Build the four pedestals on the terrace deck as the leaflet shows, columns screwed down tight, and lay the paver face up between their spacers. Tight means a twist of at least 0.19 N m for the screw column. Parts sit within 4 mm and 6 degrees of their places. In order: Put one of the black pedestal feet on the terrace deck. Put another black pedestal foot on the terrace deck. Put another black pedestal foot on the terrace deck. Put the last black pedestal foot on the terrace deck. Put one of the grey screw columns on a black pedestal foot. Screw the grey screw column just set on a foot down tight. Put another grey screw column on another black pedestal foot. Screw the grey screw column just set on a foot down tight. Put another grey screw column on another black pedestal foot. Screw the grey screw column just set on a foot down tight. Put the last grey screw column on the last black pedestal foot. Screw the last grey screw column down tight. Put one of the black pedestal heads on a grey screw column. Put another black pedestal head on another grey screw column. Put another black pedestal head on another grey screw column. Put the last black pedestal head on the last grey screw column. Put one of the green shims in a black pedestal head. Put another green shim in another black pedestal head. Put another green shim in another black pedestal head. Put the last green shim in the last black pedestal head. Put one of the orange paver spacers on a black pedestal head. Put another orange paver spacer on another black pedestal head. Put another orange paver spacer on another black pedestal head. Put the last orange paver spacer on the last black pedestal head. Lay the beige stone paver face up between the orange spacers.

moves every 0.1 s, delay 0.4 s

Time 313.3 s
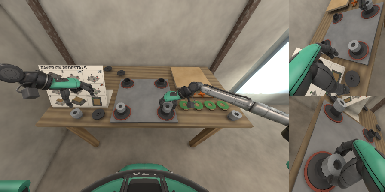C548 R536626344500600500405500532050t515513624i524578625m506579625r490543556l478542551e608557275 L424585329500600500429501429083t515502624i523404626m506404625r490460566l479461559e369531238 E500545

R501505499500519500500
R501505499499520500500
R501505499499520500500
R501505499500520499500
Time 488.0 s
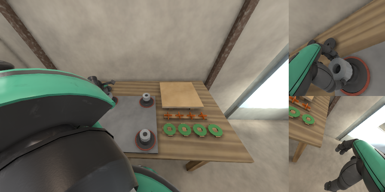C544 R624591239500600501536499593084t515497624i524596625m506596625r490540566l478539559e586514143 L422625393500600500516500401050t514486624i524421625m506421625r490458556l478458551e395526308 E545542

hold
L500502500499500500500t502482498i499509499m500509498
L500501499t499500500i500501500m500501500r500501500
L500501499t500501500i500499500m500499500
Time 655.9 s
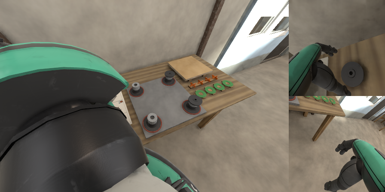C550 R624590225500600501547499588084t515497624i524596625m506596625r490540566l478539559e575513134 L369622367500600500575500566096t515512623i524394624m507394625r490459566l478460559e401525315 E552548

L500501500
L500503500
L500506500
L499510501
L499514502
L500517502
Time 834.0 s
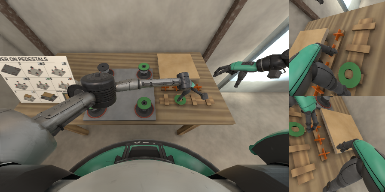C558 R615603346500600500430500572096t515488623i524606624m506606626r490540566l479539559e624542249 L562628337499600499428499430096t515512623i524395625m506393626r490460566l479461560e463561300 E500555

hold
hold
hold
L499501499
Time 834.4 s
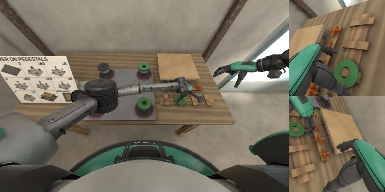C558 R615603346500600500430500572096t515488623i524606624m506606626r490540566l479539559e624542249 L561633337500600500428500430096t515512623i524395625m506393626r490460566l479461560e464565297 E500555

L499502499
L499505499
L499507499
L499510498
L499512499
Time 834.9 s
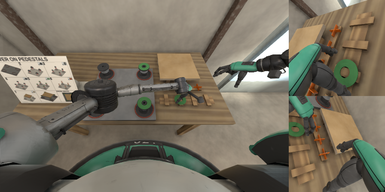C558 R615603346500600500430500572096t515488623i524606624m506606626r490540566l479539559e624542249 L561634337500600500428500430096t515512623i524395625m506393626r490460566l479461560e464565297 E500555

L499511499
L500509499
L500506500
L500504500
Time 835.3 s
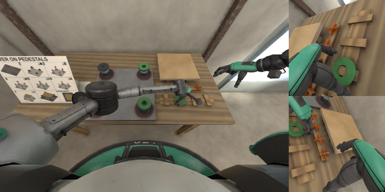C558 R615603346500600500430500572096t515488623i524606624m506606626r490540566l479539559e624542249 L561637337500600500428500430096t515512623i524395625m506393626r490460566l479461560e464567296 E500555

hold
L500500500
hold
hold
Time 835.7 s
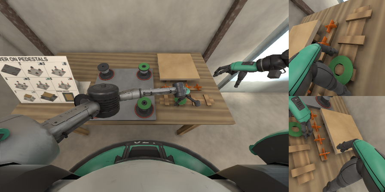C558 R615603346500600500430500572096t515488623i524606624m506606626r490540566l479539559e624542249 L561641337500600500428500430096t515512623i524395625m506393626r490460566l479461560e465568295 E500555

Lt500493502i500505501m500505500
hold
Lt500493501i500504500
Lt500496500i500499499m500504500
Li501497498m500504500
Li501495498m500504500
Li501491497m500504499
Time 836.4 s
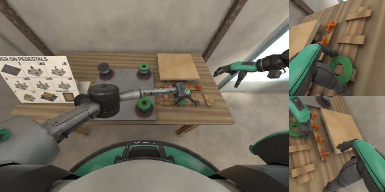C558 R615603346500600500430500572096t515488623i524606624m506606626r490540566l479539559e624542249 L561641337500600500428500430093t515508624i523402627m506397626r490460566l479461560e465568295 E500555

Lt500499499m500504500
Lt500496500m500505500
Lt500495500m500505500
Lt500496500m501505500
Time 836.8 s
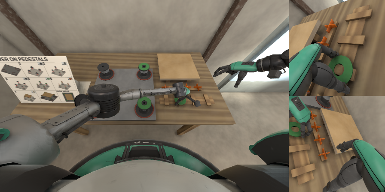C558 R615603346500600500430500572096t515488623i524606624m506606626r490540566l479539559e624542249 L561641337500600500428500430084t515502625i523405627m506402626r490460566l479461560e465568295 E500555

Lt500496500m501505500
Lt500499500i500496499m500501500
Lt500494501i500499500m500502500r500499499l500499499
Lt500490501i500501501m500504500r500500497l500500497
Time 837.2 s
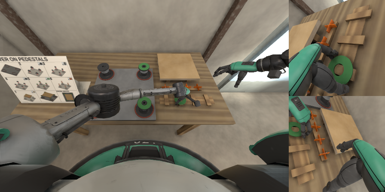C558 R615603346500600500430500572096t515488623i524606624m506606626r490540566l479539559e624542249 L561641337500600500428500430080t515500625i524401626m506407625r490460566l479461560e465568295 E500555

Lt500488501i500504501m500506500
Lt500490500r500500497l501500497
Lm500507499r500500497l501499497
Lt500492500m500508499r500500497
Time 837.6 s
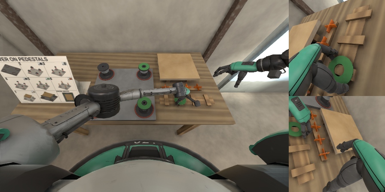C558 R615603346500600500430500572096t515488623i524606624m506606626r490540566l479539559e624542249 L561641337500600500428500430079t515498625i524399626m506408625r490460566l479461559e465568295 E500555

Lm500509499r500500497l500500498
Lt499491500i500499500r500500497l500500498
hold
hold
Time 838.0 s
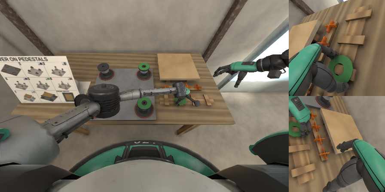C558 R615603346500600500430500572096t515488623i524606624m506606626r490540566l479539559e624542250 L561641337500600500428500430074t516495625i524405627m506408625r490460562l479460555e465568295 E500555

Lr499499498l500499498
hold
hold
Lr500498499l500499499
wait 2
Lt500489500i500501500m500510500r500499499
Lt500488500
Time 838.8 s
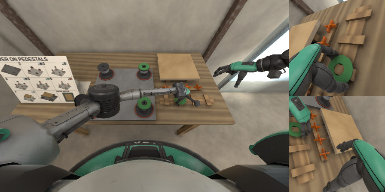C558 R615603346500600500430500572096t515488623i524606624m506606626r490540566l479539559e624542249 L561641337500600500428500430074t516496625i524404627m506408625r490458556l478459551e465568295 E500555

hold
Lm500511499
Li500501500
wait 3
L500499500
L499497500
L499495500
L499494501
L500494501
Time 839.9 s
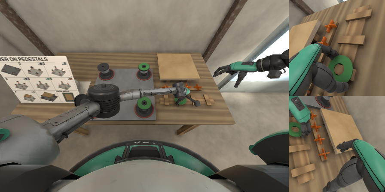C558 R615603346500600500430500572096t515488623i524606624m506606626r490540566l479539559e624542249 L561641337500600500428500430073t516495625i524405627m506408625r490457556l478458551e465568295 E500555

L499495500
L499495500
L500496500t499488500
L501497500
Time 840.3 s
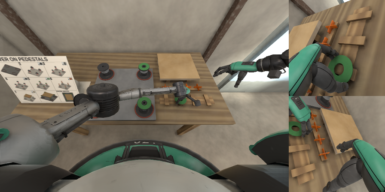C558 R615603346500600500430500572096t515488623i524606624m506606626r490540566l479539559e624542249 L561640337500600500428500430073t516495625i524405627m506408625r490457556l478458551e465568295 E500555

hold
hold
hold
L500498500
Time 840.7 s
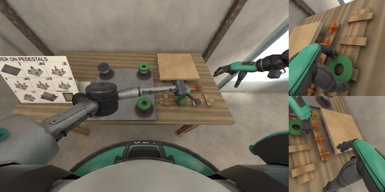C558 R615603346500600500430500572096t515488623i524606624m506606626r490540566l479539559e624542249 L561638337500600500428500430073t516495625i524405627m506408625r490457556l478458551e464567296 E500555

L500496500
L500492500
L499488500
L499483500
L500479499
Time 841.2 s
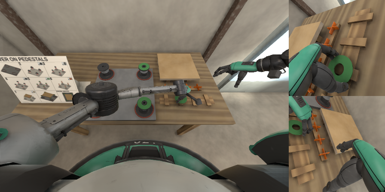C558 R615603346500600500430500572096t515488623i524606624m506606626r490540566l479539559e624542249 L561637337500600500428500430073t516495625i524405627m506408625r490457556l478458551e464567296 E500555

L500473499
L499469499e494487509
L499466500
L498465501
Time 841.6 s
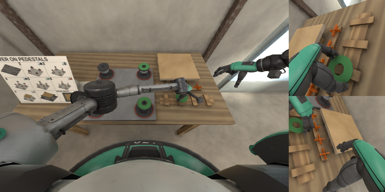C558 R615603346500600500430500572096t515488623i524606624m506606626r490540566l479539559e624542249 L561632337500600500428500430073t516495625i524405627m506408625r490457556l478458551e462566297 E500555

L493468503500498500500
L487474506500496500500
L479483510500495501500
L472491511499494501500e477495506
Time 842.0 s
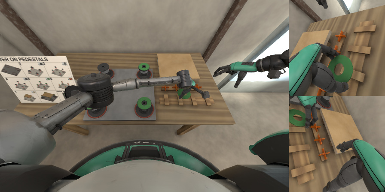C558 R615603346500600500430500572096t515488623i524606624m506606626r490540566l479539559e624542250 L560620337500600500428500430073t516495625i524405627m506408625r490457556l478458551e460561301 E500555

L466496513499492500500
L464498515500491500500
L463499515500491500500
L463500515500492500500
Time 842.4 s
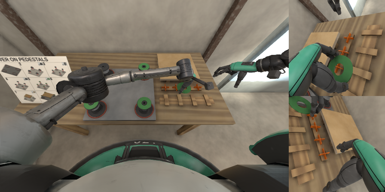C558 R615603346500600500430500572096t515488623i524606624m506606626r490540566l479539559e624542250 L555609339500600500432500427073t516495625i524405627m506408625r490457556l478458551e454558304 E500555

L463500514500492501500e473498499
L463500514500491501500
L463500515499491500500
L464500516499491500500
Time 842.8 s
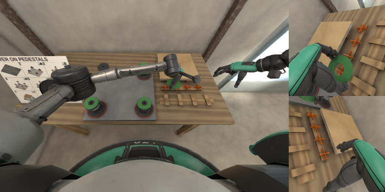C558 R615603346500600500430500572096t515488623i524606624m506606626r490540566l479539559e624542249 L540608345500600500442500419073t516495625i524405627m506408625r490457556l478458551e442558305 E500555

L463500515500491500500
L462500515500491500500e476496495
L462501515500491501500
L463501515500491501500
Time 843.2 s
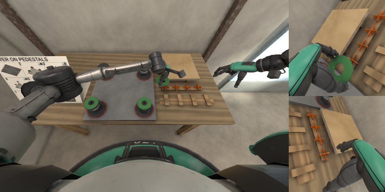C558 R615603346500600500430500572096t515488623i524606624m506606626r490540566l479539559e624542250 L524608352500600500452500412073t516495625i524405627m506408625r490457556l478458551e431558304 E500555

L463501515500491500500
L462500516500492500500
L462500517500492500500e481495494
L462501517500491501500
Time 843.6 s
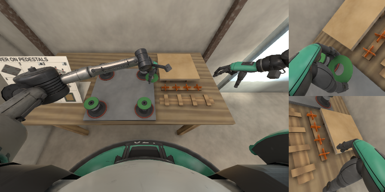C558 R615603346500600500430500572096t515488623i524606624m506606626r490540566l479539559e624542250 L509608359500600500465500406073t516495625i524405627m506408625r490457556l478458551e421557302 E500555

L462500516500491501500
L462500516500491500500
L463500516500491500500
L463500515500491500500
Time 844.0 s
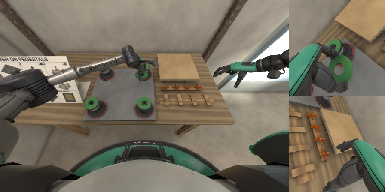C558 R615603346500600500430500572096t515488623i524606624m506606626r490540566l479539559e624542250 L492608366500600500477500403073t516495625i524405627m506408625r490457556l478458551e412556299 E500555

L463500515500491500500e488494495
L462500516500491500500
L463499516500491500500
L462499515500491500500
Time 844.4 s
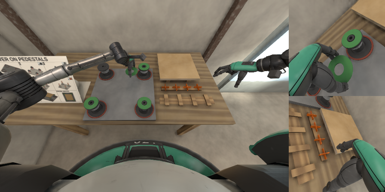C558 R615603346500600500430500572096t515488623i524606624m506606626r490540566l479539559e624542249 L476609373500600500490500401073t516495625i524405627m506408625r490457556l478458551e406554296 E500555

L463499515500492500500
L463500516501491501500
L464499516501491501500
L465499516500491500500e498494500
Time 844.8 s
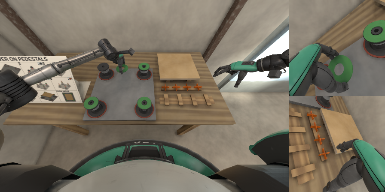C558 R615603346500600500430500572096t515488623i524606624m506606626r490540566l479539559e624542249 L460608379500600499503499400073t516495625i524405627m506408625r490457556l478458551e401552293 E500555

L465498517500491500500
L465499516500492500500
L467502514500492500500
L472502512501493500500
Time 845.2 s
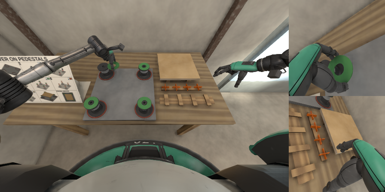C558 R615603346500600500430500572096t515488623i524606624m506606626r490540566l479539559e624542249 L445608386500600500516500401073t516495625i524405627m506408625r490457556l478458551e399552292 E500555

L481506507501495501500
L489512503
L496514501
L499512500
